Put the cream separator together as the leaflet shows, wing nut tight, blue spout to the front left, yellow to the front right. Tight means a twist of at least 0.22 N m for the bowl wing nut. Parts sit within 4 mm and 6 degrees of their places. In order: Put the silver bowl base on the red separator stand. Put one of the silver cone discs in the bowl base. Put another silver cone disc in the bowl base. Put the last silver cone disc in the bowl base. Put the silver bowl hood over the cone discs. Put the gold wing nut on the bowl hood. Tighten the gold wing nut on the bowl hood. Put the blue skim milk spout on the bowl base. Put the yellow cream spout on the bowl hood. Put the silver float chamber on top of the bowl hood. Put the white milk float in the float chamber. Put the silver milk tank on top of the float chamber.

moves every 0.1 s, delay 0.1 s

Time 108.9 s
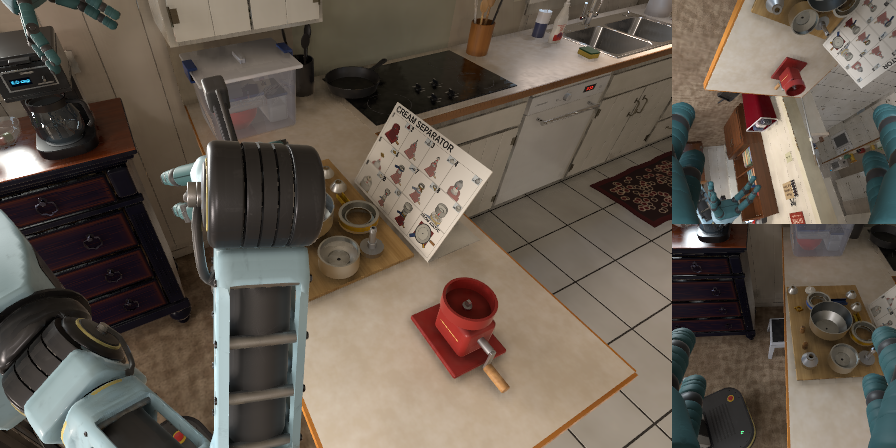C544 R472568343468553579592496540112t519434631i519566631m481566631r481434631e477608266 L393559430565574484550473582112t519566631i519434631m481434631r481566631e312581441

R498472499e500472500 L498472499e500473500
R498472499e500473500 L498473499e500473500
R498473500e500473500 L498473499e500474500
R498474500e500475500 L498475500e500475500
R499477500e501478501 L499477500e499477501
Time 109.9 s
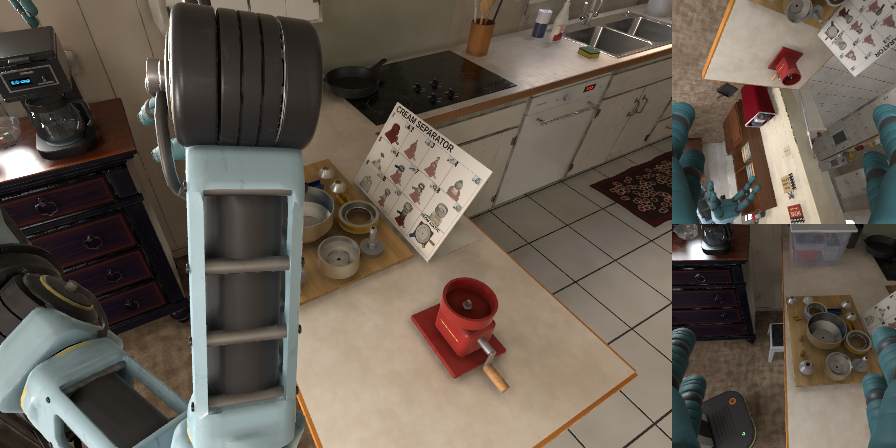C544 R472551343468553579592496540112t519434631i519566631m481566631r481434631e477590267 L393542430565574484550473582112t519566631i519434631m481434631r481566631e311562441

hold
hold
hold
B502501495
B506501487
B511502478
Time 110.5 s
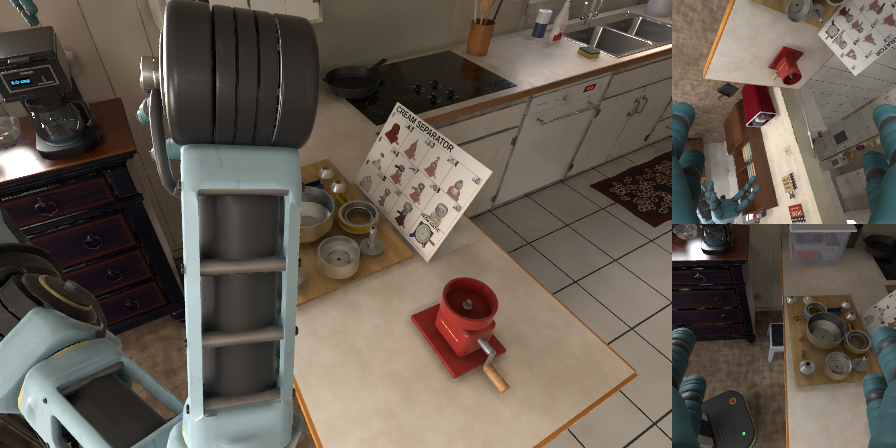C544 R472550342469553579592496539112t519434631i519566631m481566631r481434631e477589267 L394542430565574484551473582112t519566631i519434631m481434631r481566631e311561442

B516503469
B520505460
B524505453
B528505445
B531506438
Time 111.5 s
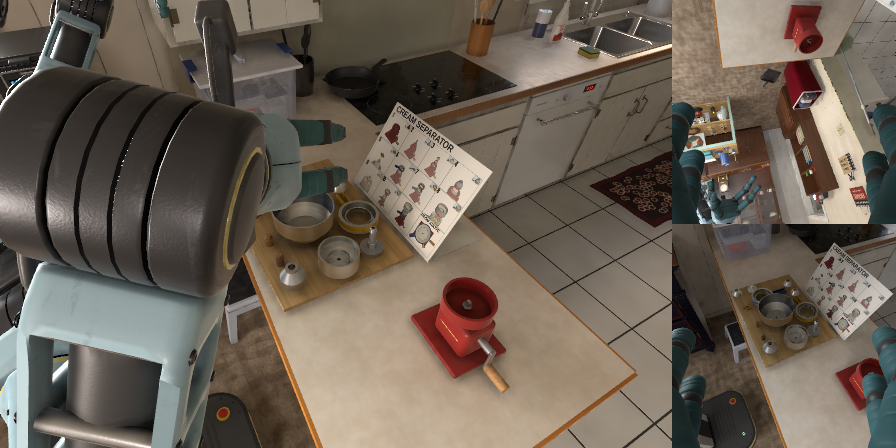C544 R486550323503553585600496499112t519434631i519566631m481566631r481434631e462589252 L449542435553574459579473555112t519566631i519434631m481434631r481566631e374561476

B541507418
B541507418
B541507419
B540507421
B538507424
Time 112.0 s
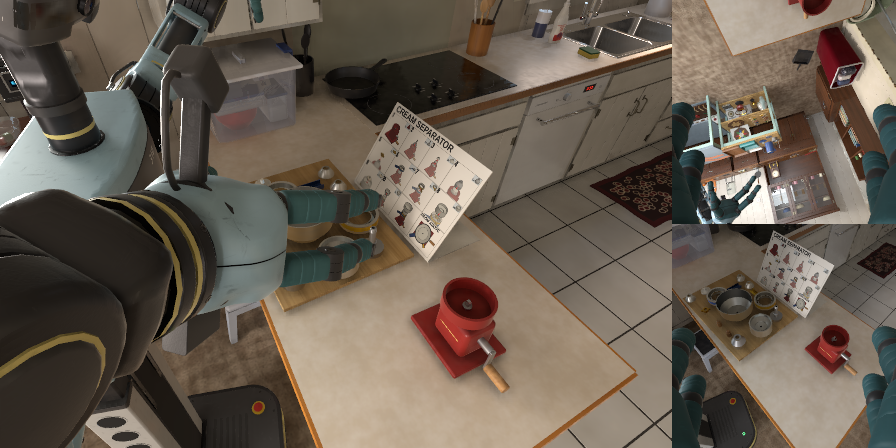C544 R490550305529553580595496469112t519434631i519566631m481566631r481434631e446589245 L490542422538574445592473528112t519566631i519434631m481434631r481566631e430561485

B536506428
B533506434
B530506440
B527505447
B523504454
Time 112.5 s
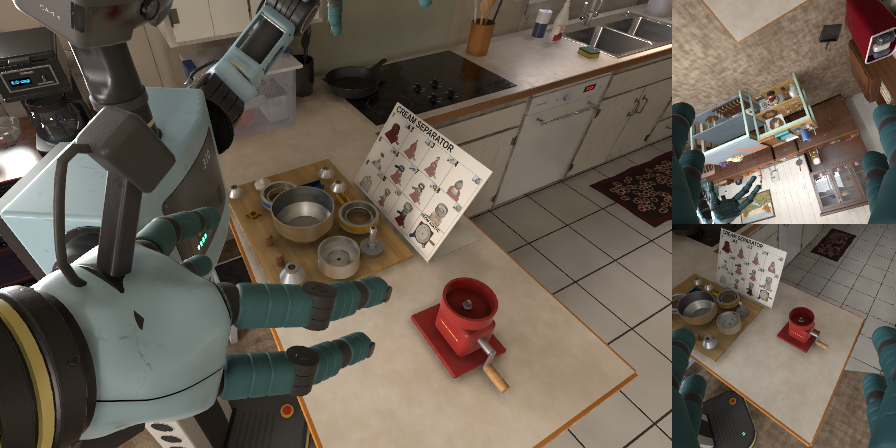C544 R490550290548553570584496446112t519434631i519566631m481566631r481434631e431589243 L519542404523574437596473504112t519566631i519434631m481434631r481566631e478561479

B519504463
B514504471
B510502480
B505501489
R497499501
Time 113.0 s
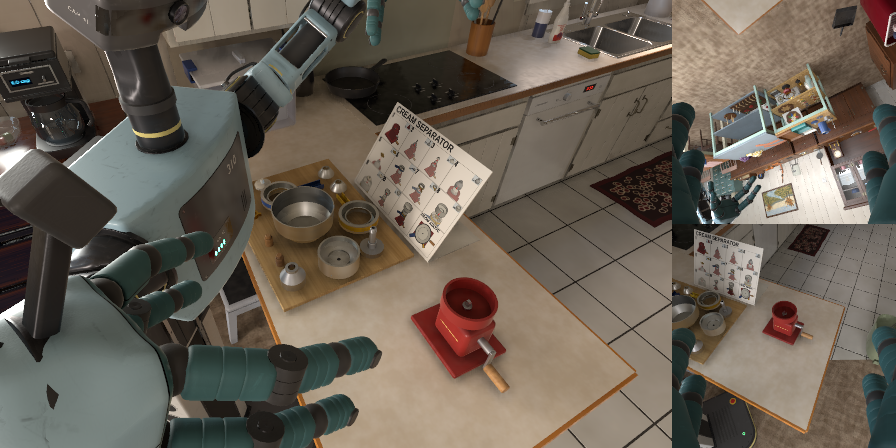C544 R489550283555553564578496437112t519434631i519566631m481566631r481434631e424589243 L530542393516574435596473493112t519566631i519434631m481434631r481566631e501561472

hold
hold
hold
hold
hold
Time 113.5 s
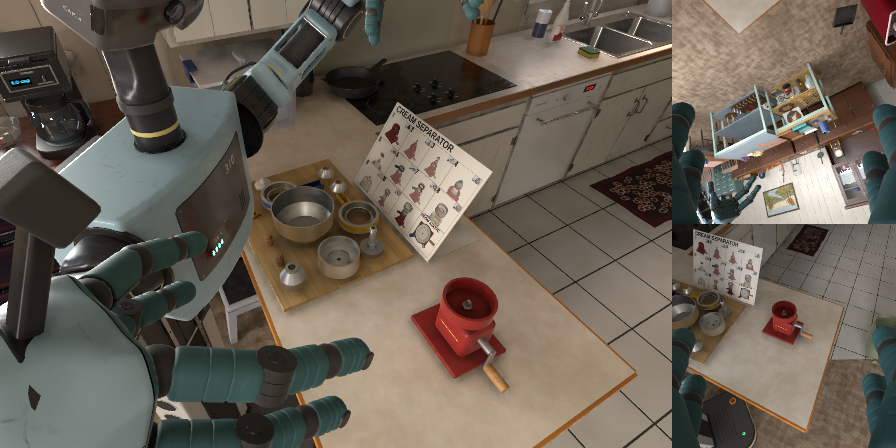C544 R488550283555553564577496437112t519434631i519566631m481566631r481434631e423589243 L529542393516574435596473493112t519566631i519434631m481434631r481566631e502561471

L500501499499500500500
L500503495497501502500
L502507489494502504500
L506512482491503507500
L509517476487503510500e512520500
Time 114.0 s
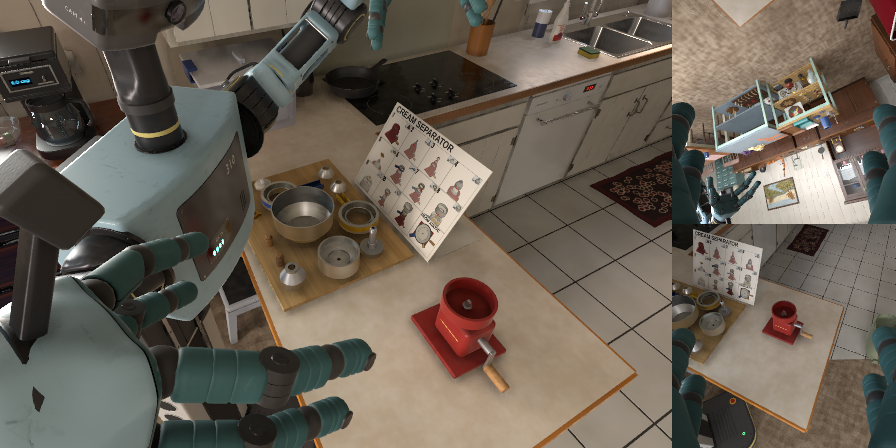C544 R488550283555553564577496437112t519434631i519566631m481566631r481434631e423589243 L530543390513572432597476493112t519566631i519434631m481434631r481566631e502562471

L512521470483503513500e514526500
L513524466479503516500e514532501
L513527464476502520500e513537502
L513528464473500523500e511542503
L515530465471497527500e508546504
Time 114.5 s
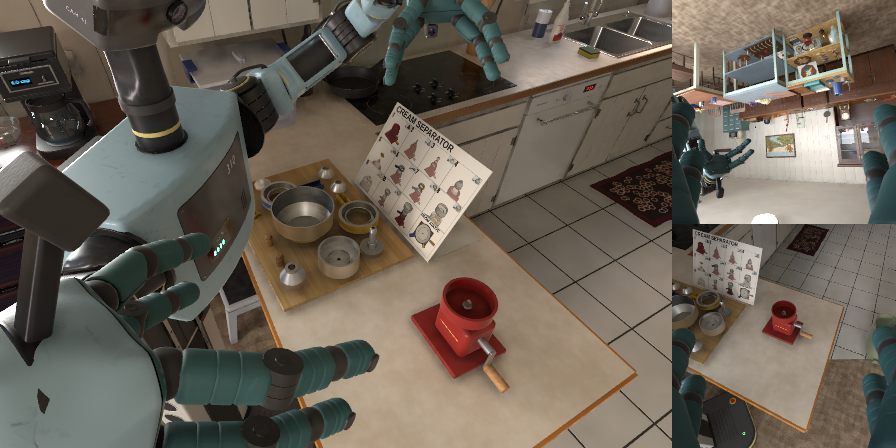C544 R488550283555553564577496437112t519434631i519566631m481566631r481434631e423589243 L535552376496553415600495493112t519566631i519434631m481434631r481566631e508573471

L518531469469494530500e504549505
Re500501500 L522533474469490532500e498551507
L526536480469486535500e493551508
L530540488470483537500e487550510
L533545496472479538500e482547511
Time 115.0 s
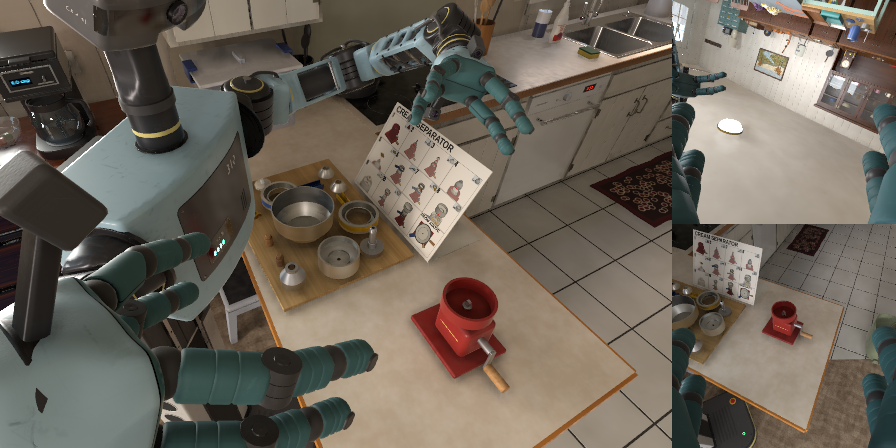C544 R488550283555553564577496437112t519434631i519566631m481566631r481434631e423589243 L544565363494510401593537498112t519566631i519434631m481434631r481566631e509592473

L534551503475476539500e478544511
L533558510479474538500e474540512
L530564516482473538500
L526568521486473536500
L521571525489473534500
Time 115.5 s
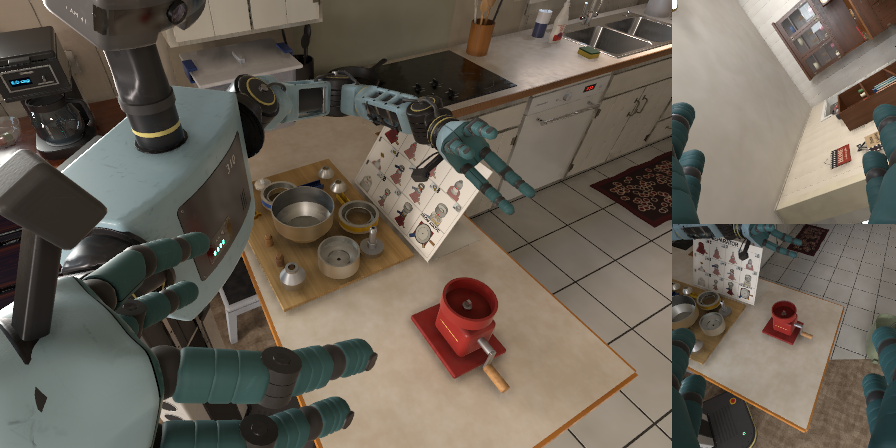C544 R488550283555553564577496437112t519434631i519566631m481566631r481434631e423589243 L559587365531483406559581505112t519566631i519434631m481434631r481566631e500610478

L515570527493474532500
L509567528495476529500
L503561527498479525500
L499553524499482521500
L496543520500485517500
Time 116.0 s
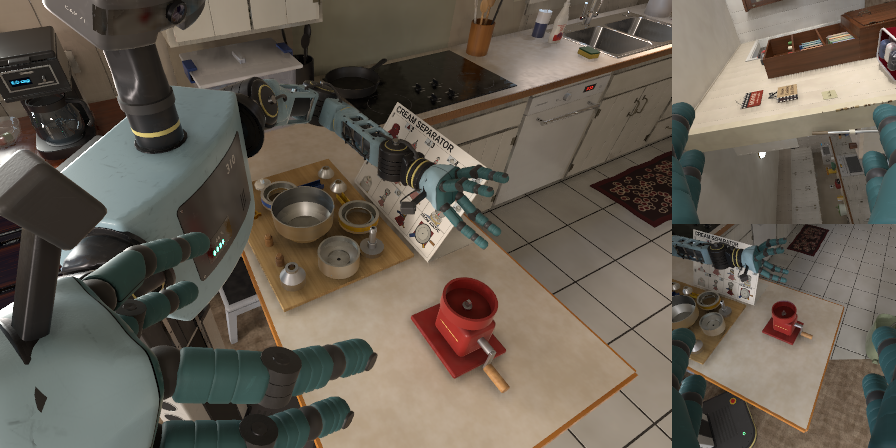C544 R488550283555553564577496437112t519434631i519566631m481566631r481434631e423589243 L565614376565496424518598510112t519566631i519434631m481434631r481566631e489617482

L496531515500489512500e489504504
L497520510501493508500e493504502
Le496503501
hold
hold
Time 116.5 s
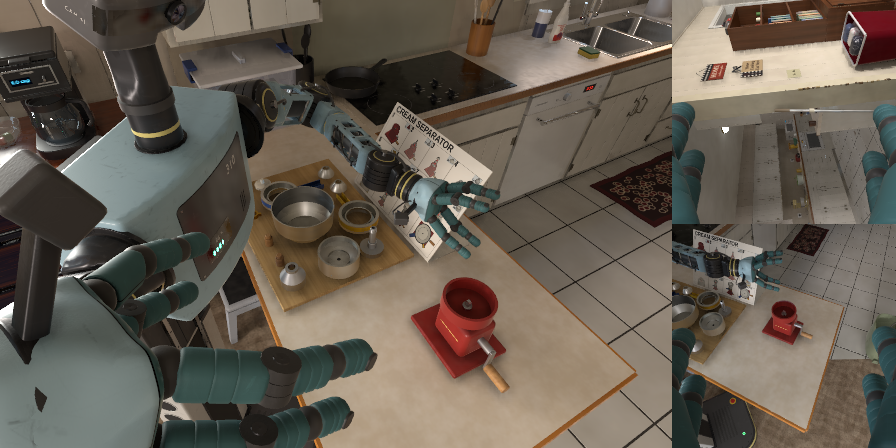C544 R488550283555553564577496437112t519434631i519566631m481566631r481434631e423589243 L565625381574506433502599512112t519566631i519434631m481434631r481566631e485619484

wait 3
L498499502
hold
L498499502
hold
hold
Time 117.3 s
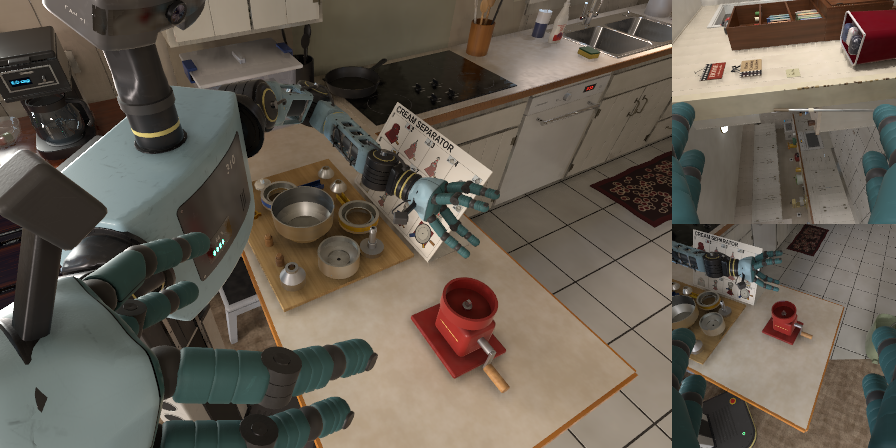C544 R488550283555553564577496437112t519434631i519566631m481566631r481434631e423589243 L564625381574507433502599512112t519566631i519434631m481434631r481566631e485618484

hold
L499500501499499500500
L500500502495498503500
L502500504489494509500e494515495
L505502510482490517500e488526491
L507508518475484526500e478538486
L507519532469479534500e465546481
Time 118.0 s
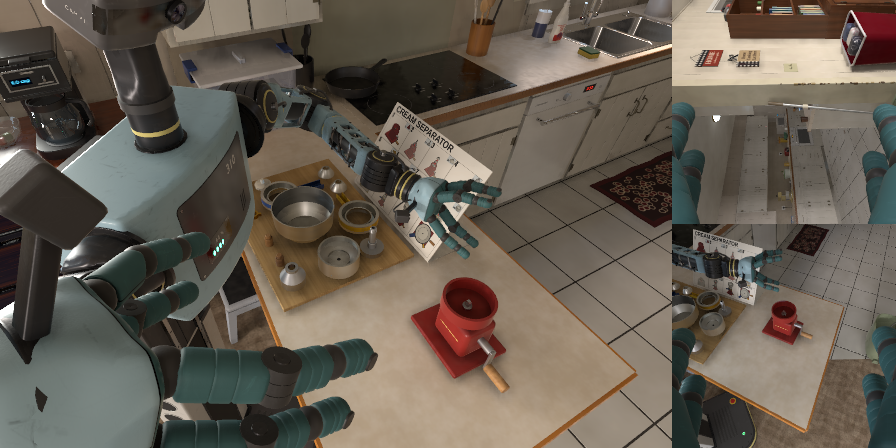C544 R488550283555553564577496437112t519434631i519566631m481566631r481434631e423589243 L566626383578507438489599498112t519566631i519434631m481434631r481566631e481626482

L504534548465474541500e450549477
L495550565464470546500e435546474
L482565580464467550500e421539471
L465575590466466551500e412528468
L448577593469466549500e409514466
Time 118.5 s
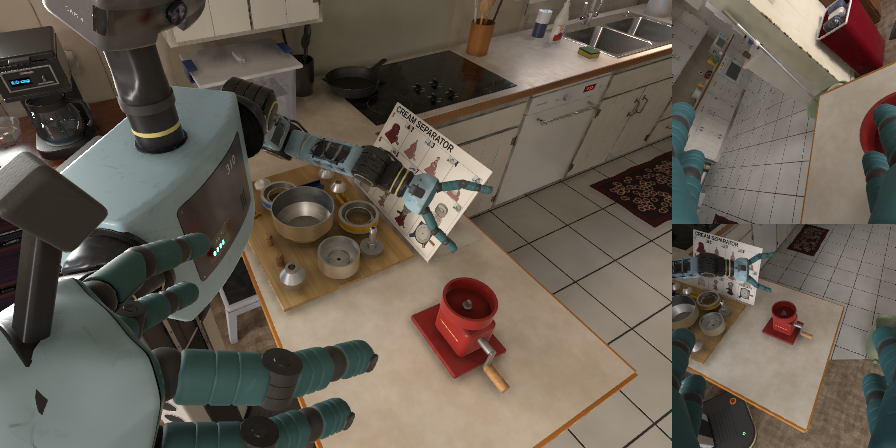C544 R488550283555553564577496437112t519434631i519566631m481566631r481434631e423589243 L566640403586530458450569448112t519566631i519434631m481434631r481566631e462640475

L434571589473468544500e413501466
L428559579478471538500e422491468
L431544565484476531500e437486473
L443530549489482523500e454485479
L462517531494488515500
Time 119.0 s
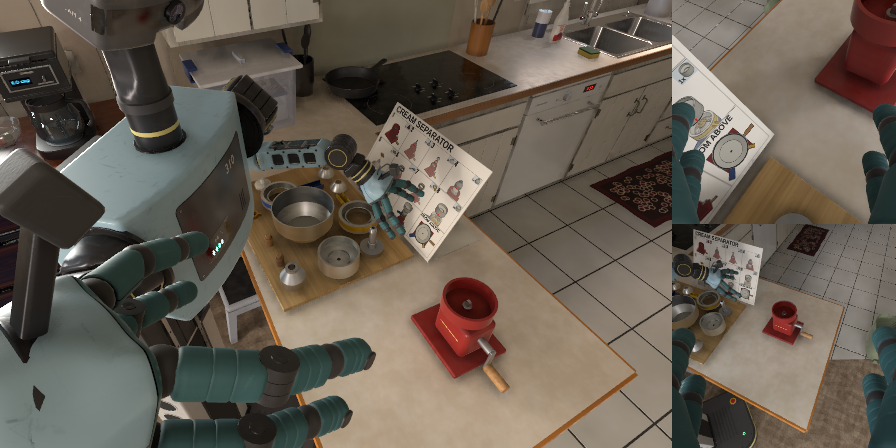C544 R488550283555553564577496437112t519434631i519566631m481566631r481434631e423589243 L539669440569568474459507409112t519566631i519434631m481434631r481566631e424639461

L480508516
hold
hold
L500501501
hold
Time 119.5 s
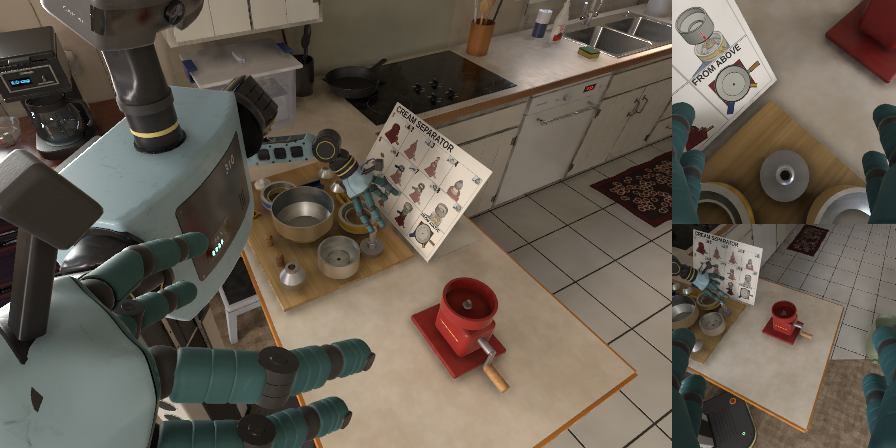C544 R488550283555553564577496437112t519434631i519566631m481566631r481434631e423589243 L532673445564573477466500406112t519566631i519434631m481434631r481566631e420637459

Lt500499500i500501500m500501500r500499500
L498505501t500488500i500512500m500512500r500488500
L496513501
L494522501t500489500i500511500m500511500r500489500
L493530501t500489500i500511500m500511500r500489500
L494535501t500489500i500511500m500511500r500489500
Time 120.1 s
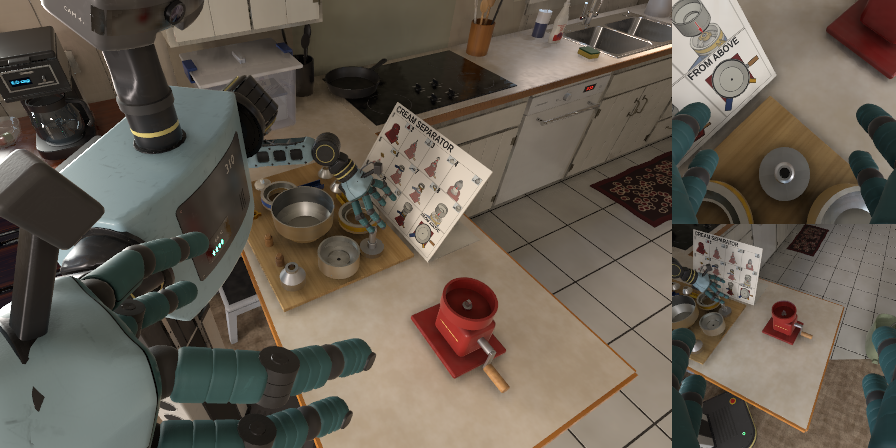C544 R488550283555553564577496437112t519434631i519566631m481566631r481434631e423589243 L531676445564573477466500406093t519554631i519445631m481445631r481555631e419637458

L496537501t500489500i500511500m500511500r500489500
L498534501t500489500i500511500m500511500r500490500
L499528501t500489500i500511500m500511500r500489500
L499519501t500489500i500511500m500511500r500489500
Lt500495500i500510500m500510500r500490500
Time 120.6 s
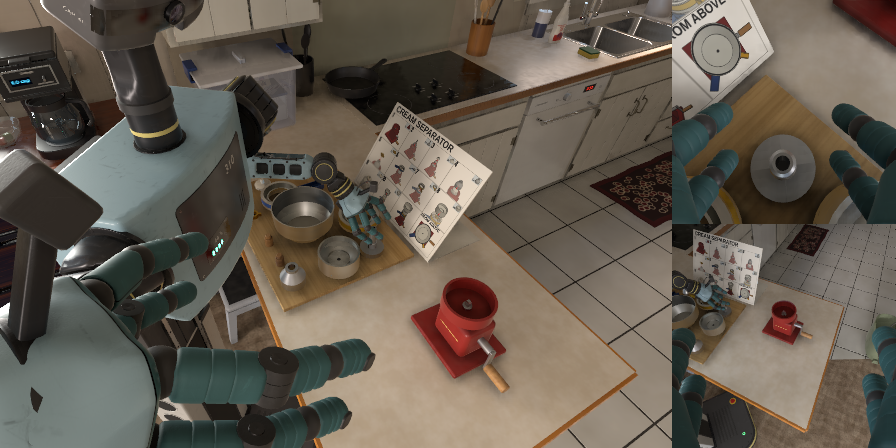C544 R488550283555553564577496437112t519434631i519566631m481566631r481434631e423589243 L529690446564573477466500406061t519537631i519460632m481460632r481540632e419639455

Lt500496500i500505500m500505500r500495500
Li500502499m500502499r500498499
Lt500493498i500508498m500508498r500492498
Lt500499500i500501500m500501500r500498500
Lt500501500
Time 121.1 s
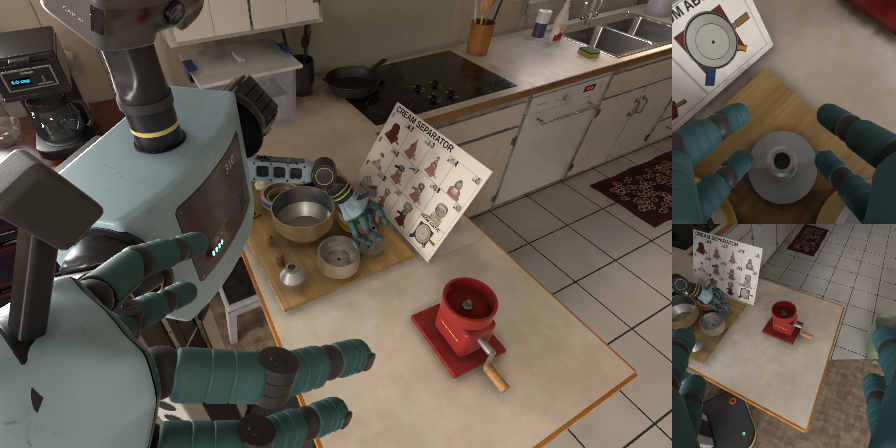C544 R488550283555553564577496437112t519434631i519566631m481566631r481434631e423589243 L529693445564573477466500406040t519527631i519471631m481471631r481529631e419639455

hold
L501501501i500499500m500499500
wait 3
Lm500502500r500499500
Lm500508501r500492501
Lm500509501r500490500
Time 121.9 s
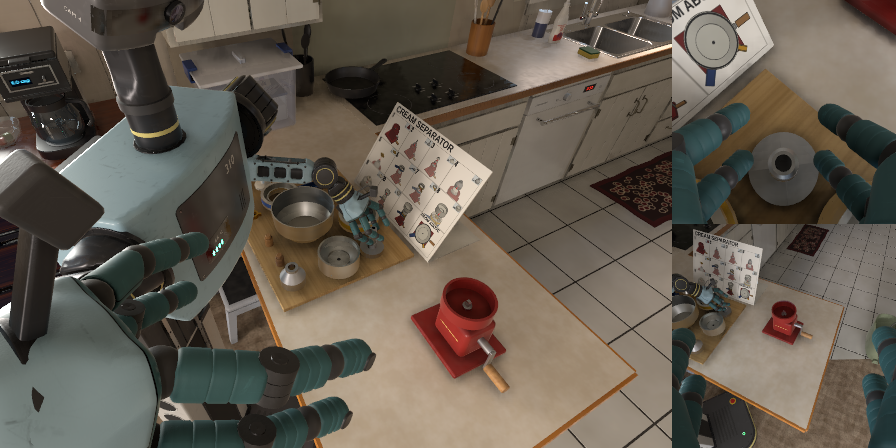C544 R488550283555553564577496437112t519434631i519566631m481566631r481434631e423589243 L530693446564573477466500406044t519530631i519470631m481470631r481530631e419639455

Lm500509500r500490500
Lm500510499r500489499
Lm500511499r500489499
Lm500510498r500489498
Lm500510498r500489498
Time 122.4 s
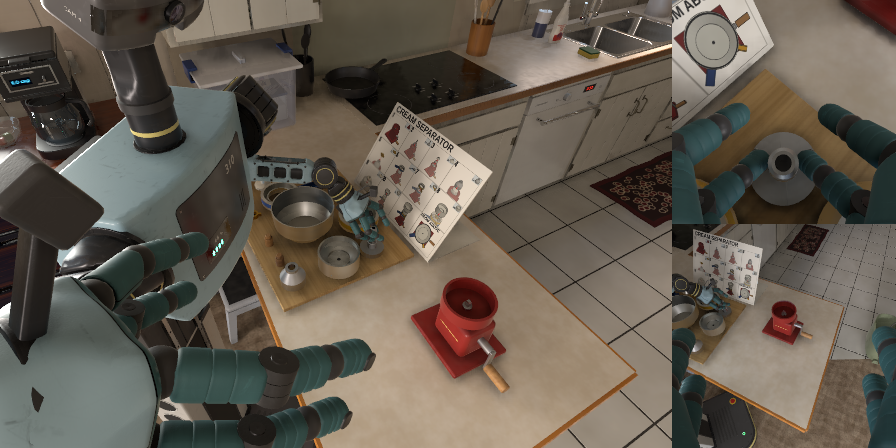C544 R488550283555553564577496437112t519434631i519566631m481566631r481434631e423589243 L530693446564573477466500406044t519530631i519470631m481484631r481516631e419639455

Lm500511498r500488497
Lm500511497
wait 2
L500495501
L500488500
L500479500
L499474501
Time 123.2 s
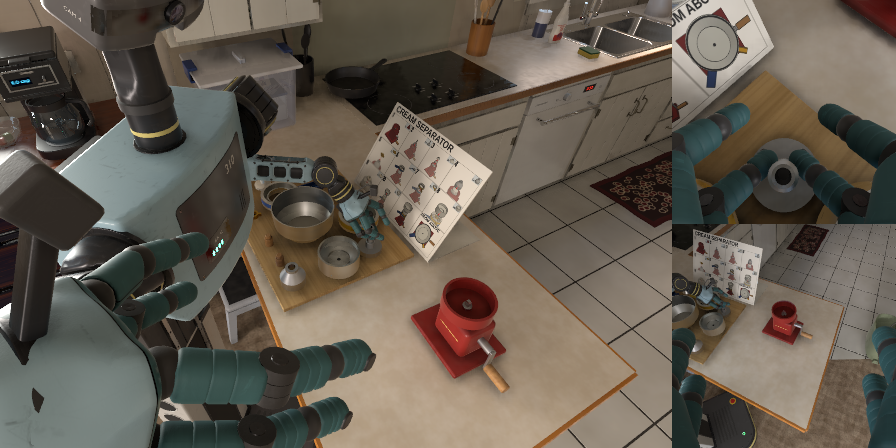C544 R488550283555553564577496437112t519434631i519566631m481566631r481434631e423589243 L530691445564573477466500406044t519530631i519470631m481491630r481508631e419639455

L499474501
L499479501
L500487500
hold
hold
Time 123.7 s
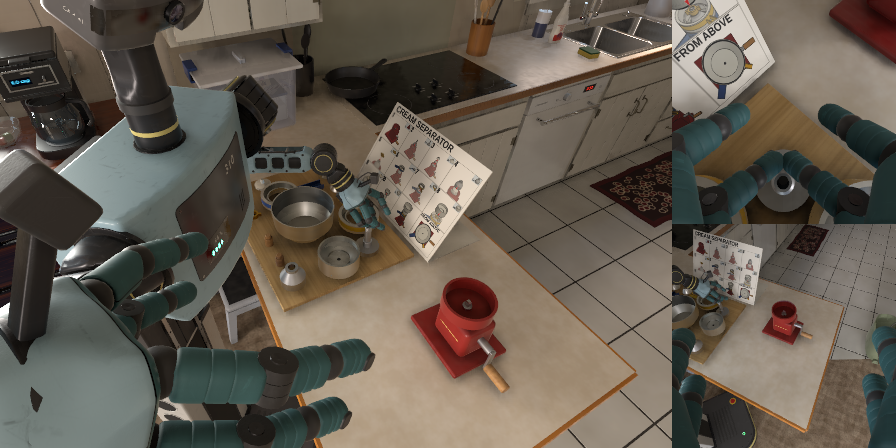C544 R488550283555553564577496437112t519434631i519566631m481566631r481434631e423589243 L529682446564573477466501406044t519530631i519470631m481493630r481506630e418638456

hold
hold
Lt500502500i500499500m500491501r500508500
hold
Lt500501500m500491501r500509501
Li500499500m500490501r500510501
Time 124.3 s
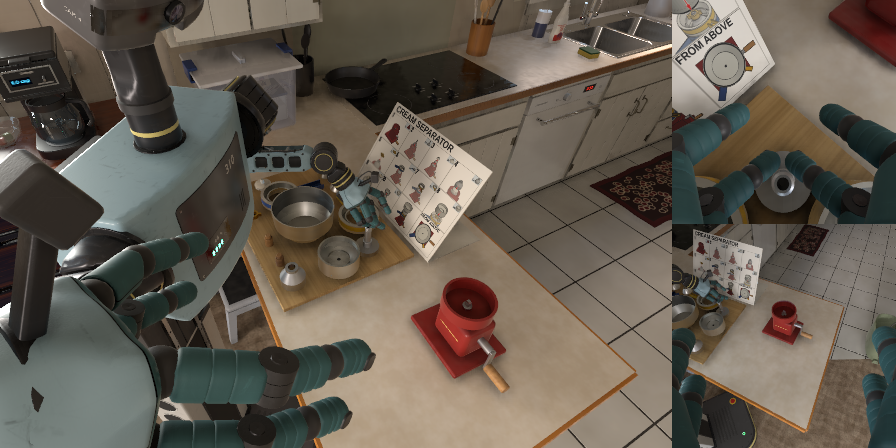C544 R488550283555553564577496437112t519434631i519566631m481566631r481434631e423589243 L530682445564573477466500406045t519531631i519470631m481488630r481510630e418638456

Lm500490501r500510501
Lm500490500r500510500
Lm500490500r500511500
Lm500492500r500510500
hold
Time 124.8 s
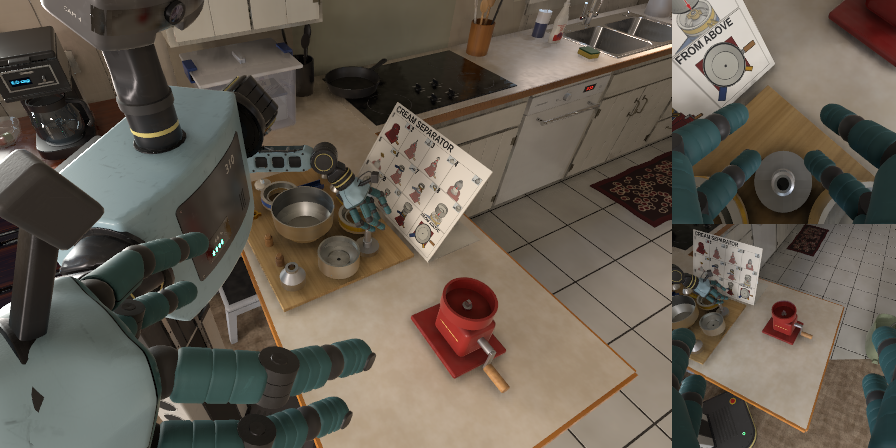C544 R488550283555553564577496437112t519434631i519566631m481566631r481434631e423589243 L530682445564573477466500406046t519531631i519469631m481474631r481524631e418638456

hold
hold
L493504504
L488509506
L487519506
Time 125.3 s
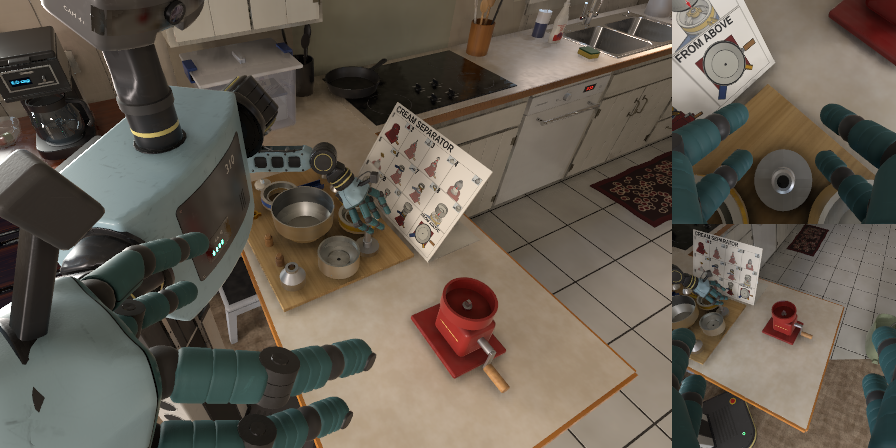C544 R488550283555553564577496437112t519434631i519566631m481566631r481434631e423589243 L529682446564573477465500406046t519531631i519469631m481469631r481531631e418637456

L491526504
L496527502
L499523501
L500515501
hold
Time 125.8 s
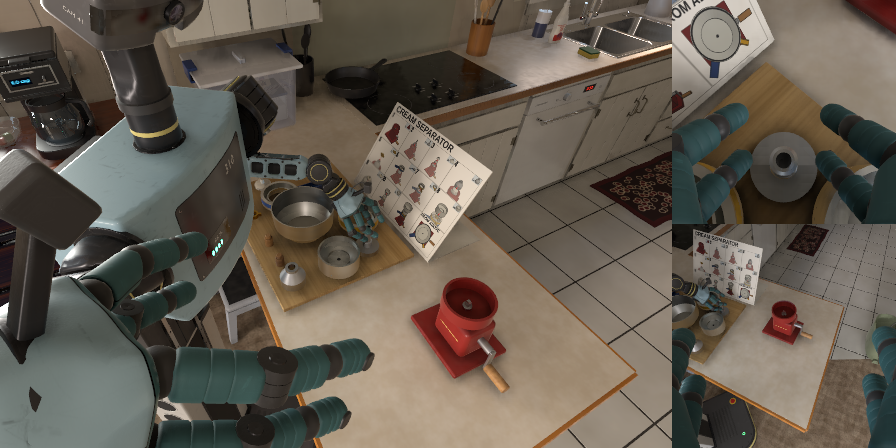C544 R488550283555553564577496437112t519434631i519566631m481566631r481434631e423589243 L526692447564573477465500406046t519531631i519469631m481469631r481531631e416637455

hold
hold
hold
Lm500509501r500491501
Lm500510500
Lm500510500r500491500
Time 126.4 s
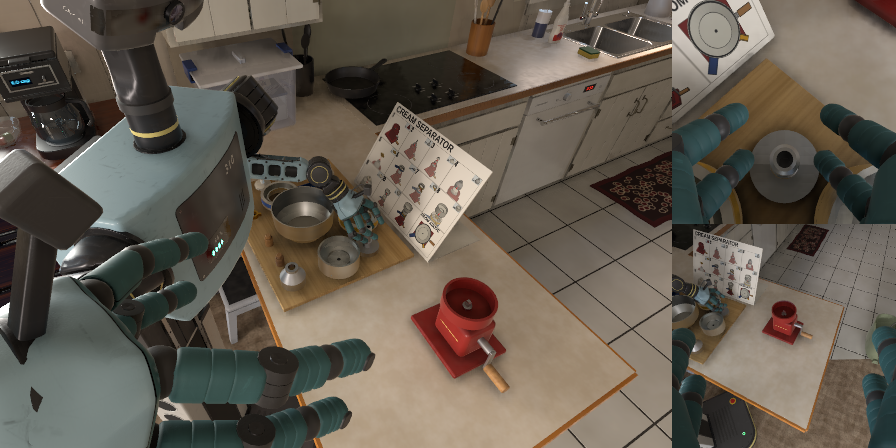C544 R488550283555553564577496437112t519434631i519566631m481566631r481434631e423589243 L526693447564573477466500406046t519531631i519469631m481473632r481528632e416637455

Lm500511499r500490499
Lm500511499r500489499
Lm500511499r500490499
Lm500511498r500490499
Lm500511497r500489498
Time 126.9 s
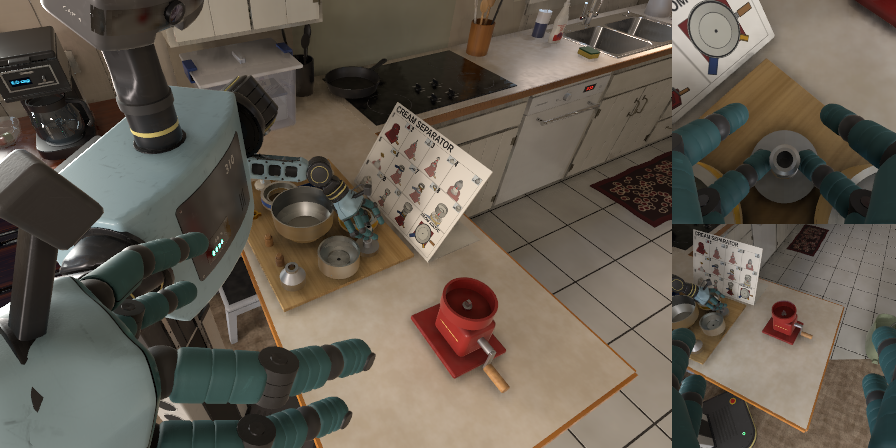C544 R488550283555553564577496437112t519434631i519566631m481566631r481434631e423589243 L526693447564573477466500406046t519531631i519469631m481486632r481516632e416637455

Lm500511497r500489497
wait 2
L500495500m500511496
L500488500
L500479501
L499473501
L499474501
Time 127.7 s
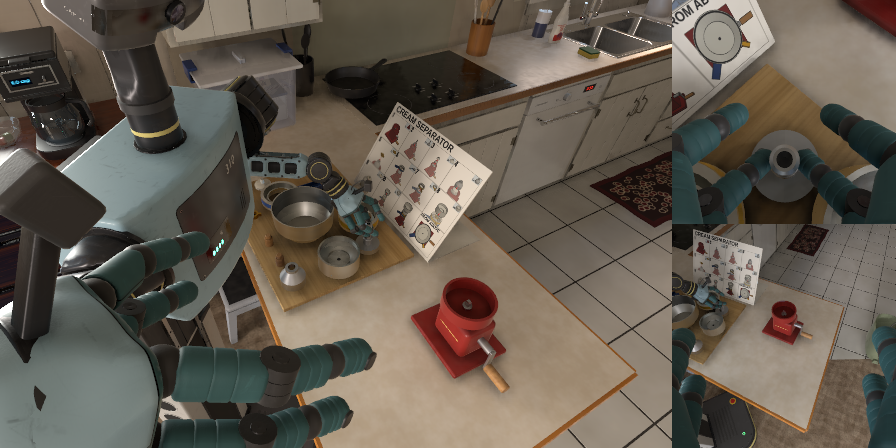C544 R488550283555553564577496437112t519434631i519566631m481566631r481434631e423589243 L526689447564573477466500406046t519531631i519469631m481486632r481515632e416636455

L499478500
L500486500
hold
hold
hold
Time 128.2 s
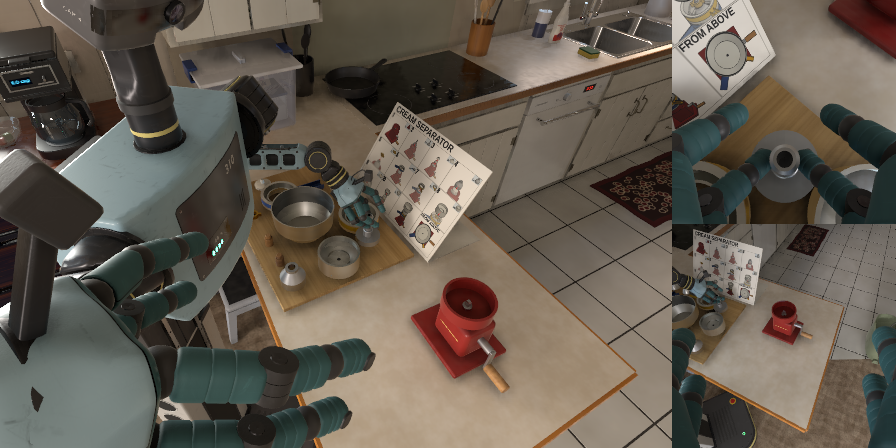C544 R488550283555553564577496437112t519434631i519566631m481566631r481434631e423589243 L526682447564573477466500406046t519531631i519469631m481486632r481515632e415635456

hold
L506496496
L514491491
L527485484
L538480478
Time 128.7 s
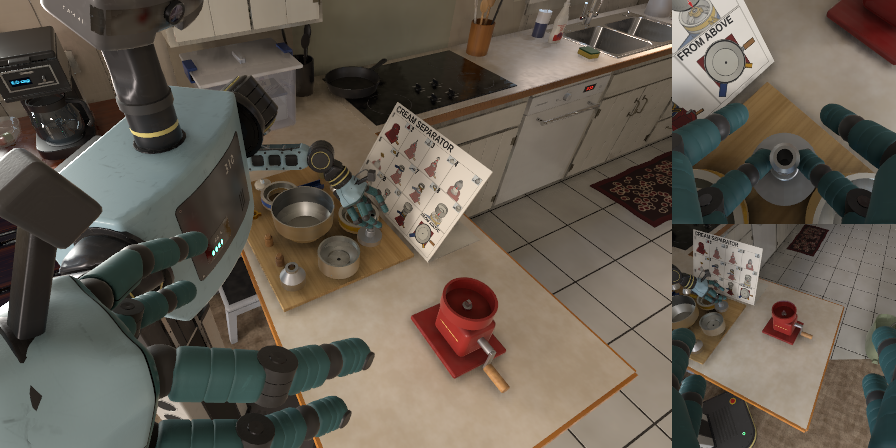C544 R488550283555553564577496437112t519434631i519566631m481566631r481434631e423589243 L529680445564573477466500406046t519531631i519469631m481486632r481515632e416636456

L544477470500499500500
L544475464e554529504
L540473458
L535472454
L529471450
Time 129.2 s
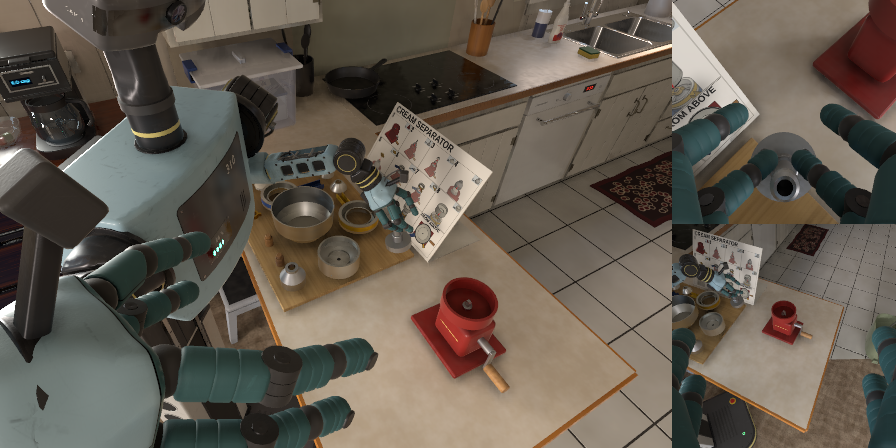C544 R488550283555553564577496437112t519434631i519566631m481566631r481434631e423589243 L546671431564573478466500406046t519531631i519469631m481492630r481510631e436648457

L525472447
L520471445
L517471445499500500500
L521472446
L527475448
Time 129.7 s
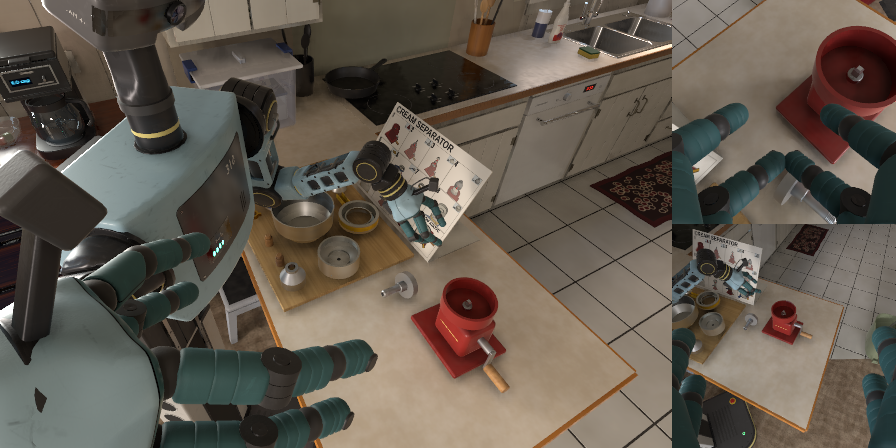C544 R488550283555553564577496437112t519434631i519566631m481566631r481434631e423589243 L557658406564574478467500406046t519531631i519469631m481494629r481508630e463656448

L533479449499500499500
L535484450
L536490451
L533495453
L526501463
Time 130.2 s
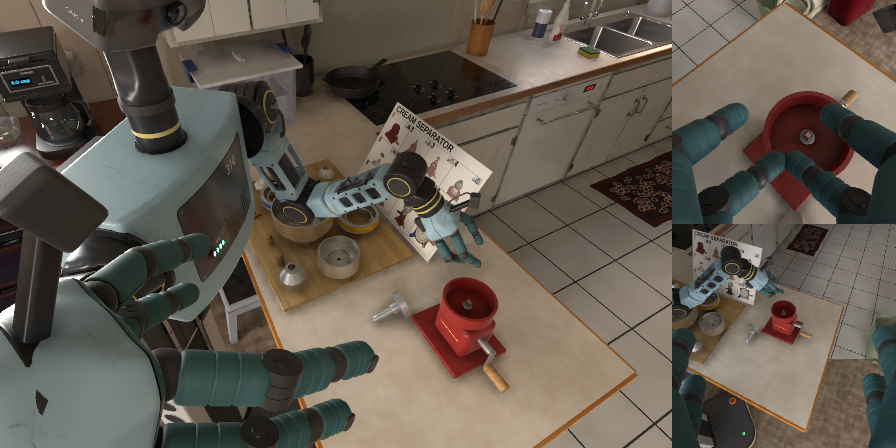C544 R488550283555553564577496437112t519434631i519566631m481566631r481434631e423589243 L572652385564573478468500405046t519531631i519469631m481494629r481508630e484655432

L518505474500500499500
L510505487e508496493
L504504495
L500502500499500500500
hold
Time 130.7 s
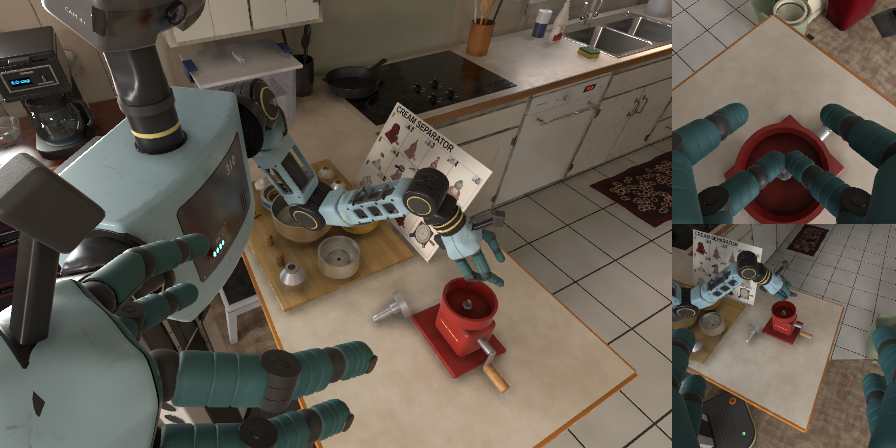C544 R488550283555553564577496437112t519434631i519566631m481566631r481434631e423589243 L577654378565573479468501405046t519531631i519469631m481494629r481508630e488653428

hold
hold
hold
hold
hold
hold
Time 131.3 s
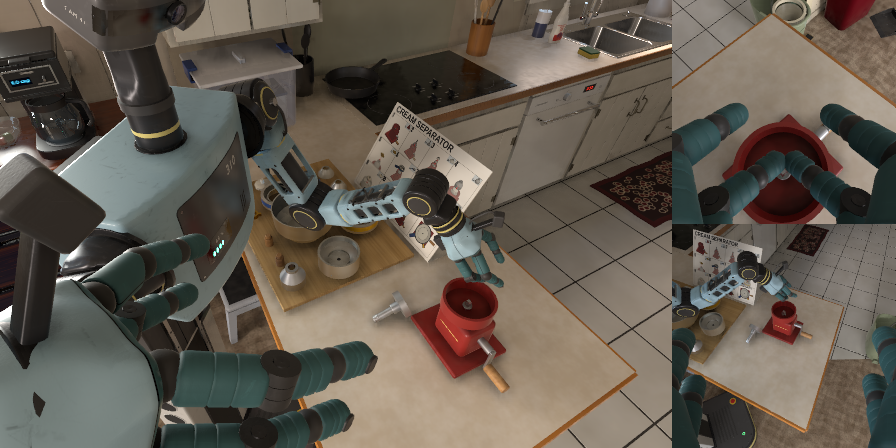C544 R488550283555553564577496437112t519434631i519566631m481566631r481434631e423589243 L577654378565573478468500405046t519531631i519469631m481494629r481508630e488653428

L495490503500499500500t500505500i500495500m500470502r500528501
L489480505500497500500t500515500i500485500m500462502r500538501
L474472509500493501500m500464501
L459472513500489502500m500479499
L446483517500484503500e482508499
L441498519500480504500e473510502
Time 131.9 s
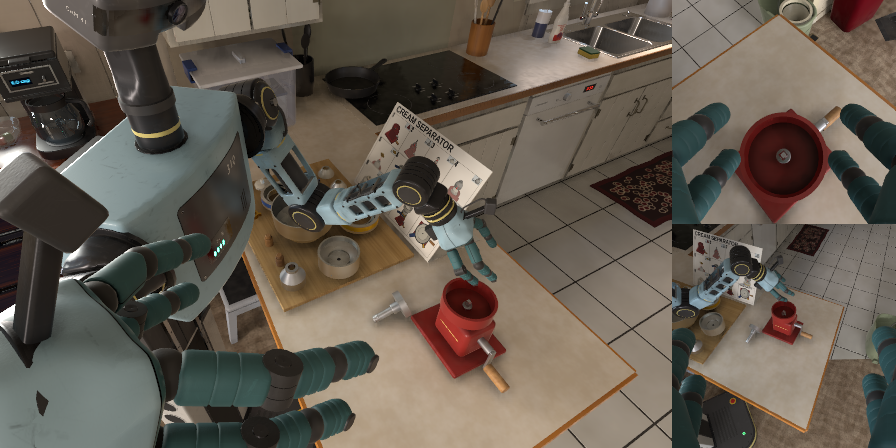C544 R488550283555553564577496437112t519434631i519566631m481566631r481434631e423589243 L568646380565574484476500403074t519546631i519455631m481457632r481544631e485655427

L443520519500478505500r500502500
L449538517500478505500
L457551514500479505500
L462558512500481505500e451506514
L466562511500482505500e454503514
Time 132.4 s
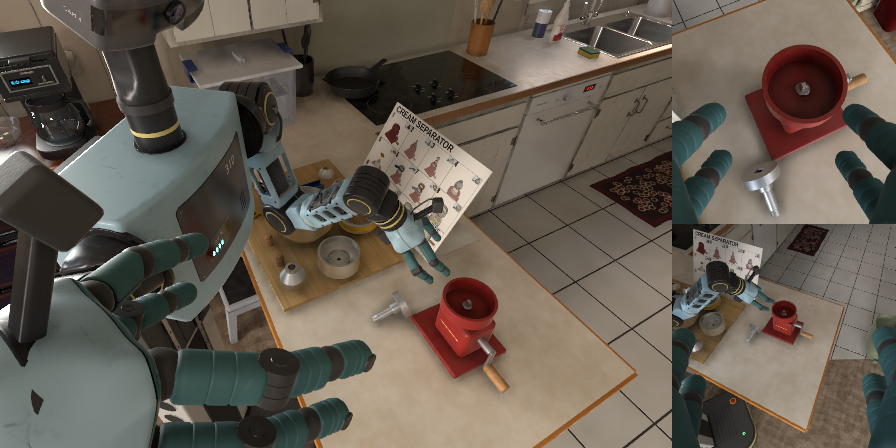C544 R488550283555553564577496437112t519434631i519566631m481566631r481434631e423589243 L548655387564577501502499400076t519546631i519454631m481454631r481546631e470659430

L468563510500482504500e458500512
L471563509500483504500e462499507
L475560508500484503500e469498503
L482551506500487503500e479498499
L490539504500490502500e488499496
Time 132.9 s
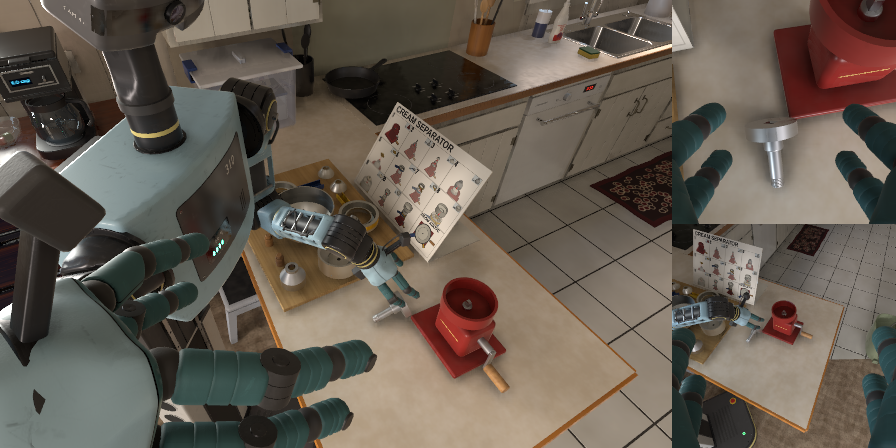C544 R488550283555553564577496437112t519434631i519566631m481566631r481434631e423589243 L535681391557581516528500404076t519546631i519454631m481454631r481546631e453659434

L495524502499494502500e495500496
L498512501499497501500
hold
hold
hold
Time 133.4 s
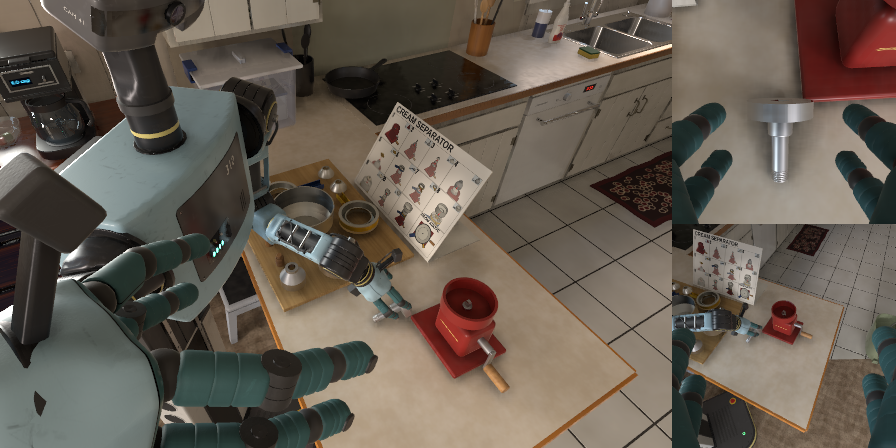C544 R488550283555553564577496437112t519434631i519566631m481566631r481434631e423589243 L533691392553582521536500407076t519546631i519454631m481454631r481546631e450659434

L499506502
L498514503
L498523504
L498528504
L498529503500501500500
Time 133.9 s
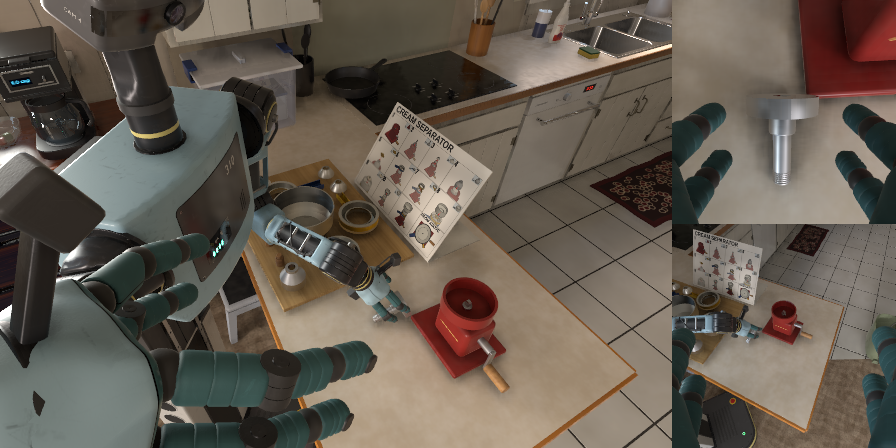C544 R488550283555553564577496437112t519434631i519566631m481566631r481434631e423589243 L533696392553582521537500407076t519546631i519454631m481454631r481546631e449659434

L498526502
L499522501e494499495
L499517501e492499492
L499511501
hold
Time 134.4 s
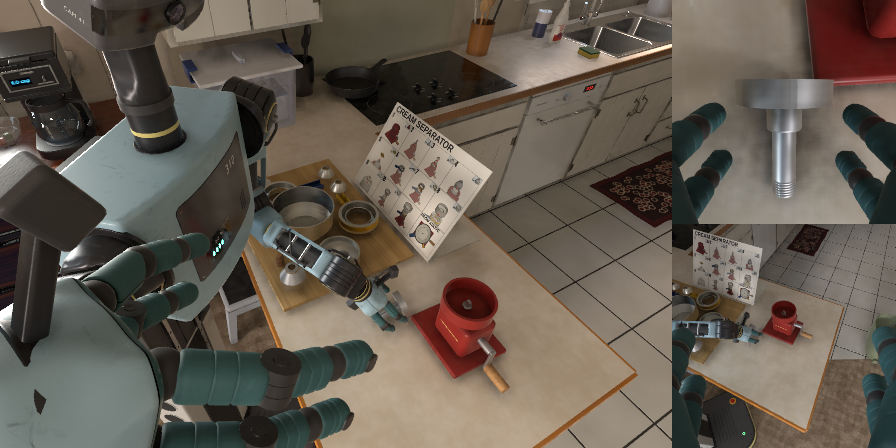C544 R488550283555553564577496437112t519434631i519566631m481566631r481434631e423589243 L533706393553582521536500407076t519546631i519454631m481454631r481546631e447658433

hold
L499500501
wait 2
Lm500516500r500484500
Lm500512501r500487501
Lm500513501r500487501
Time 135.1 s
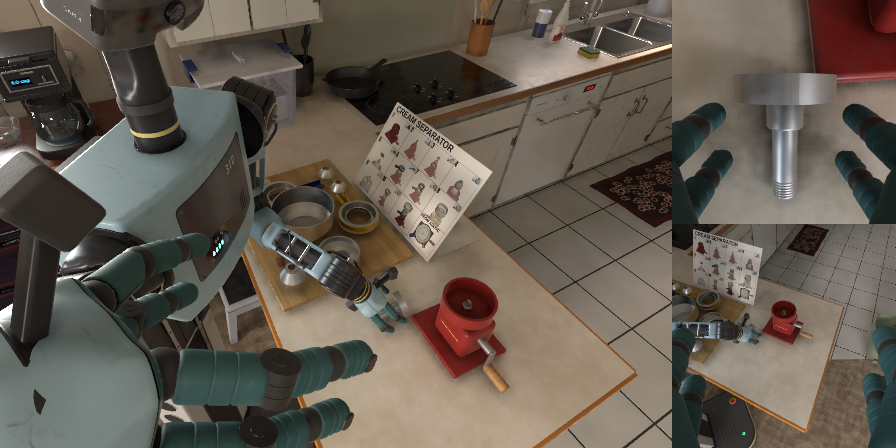C544 R488550283555553564577496437112t519434631i519566631m481566631r481434631e423589243 L532707393553582521536500407076t519546631i519454631m481461631r481540631e446658433

Lm500511500r500489500
Lm500511500r500489500
Lm500511500r500489500
Lm500511499r500489499
Lm500511499r500489499
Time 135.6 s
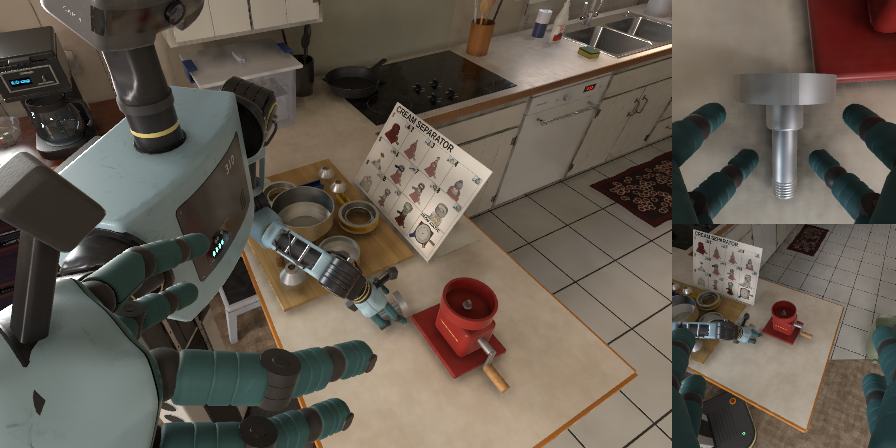C544 R488550283555553564577496437112t519434631i519566631m481566631r481434631e423589243 L532707393553582521536500407076t519546631i519454631m481475632r481525632e446658433

Lm500511499r500489499
Lm500511498r500490498
Lm500511498r500489498
Lm500512497r500488497
Lr500489497
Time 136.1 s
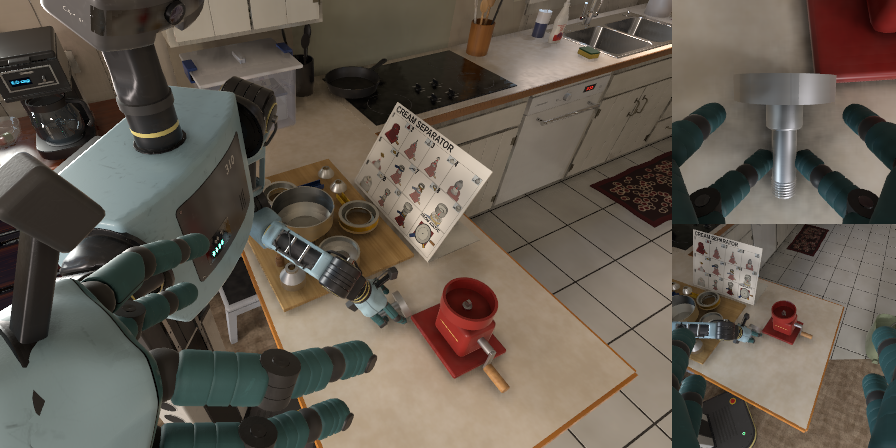C544 R488550283555553564577496437112t519434631i519566631m481566631r481434631e423589243 L532707393553582521536500407076t519546631i519454631m481486632r481515632e446658433

hold
L500497501
L500492501
L501487501
L502483502
